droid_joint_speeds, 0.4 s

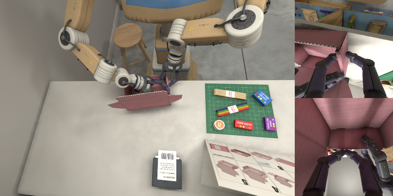R joints 55 27 -74 86 -48 4 -48, 380 -8 882, -2 77 -64, -100 -3 -1, 0, tips 0 -3 145, 0 8 147. L joints 78 -7 -113 102 -68 -44 118, 324 -8 843, 41 -19 -89, -13 96 -27, 7, tips 0 12 145, 0 -12 146. Torso joints 550. Base. Camera 659 20 1573, -33 -16 -93, -8 99 -15

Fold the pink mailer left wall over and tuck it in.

[-0.02, -0.02, -0.02, -0.05, 0.02, 0.02, -0.04, 1.00, 0.000, 0.000, 0.000, 0.000, 0.000, 0.000, 0.00, 0.01, 0.00, -0.01, 0.01, 0.01, -0.01, 1.00, 0.000, 0.000, 0.000, 0.000, 0.000, 0.000, -0.001, 0.000, 0.000, 0.000]
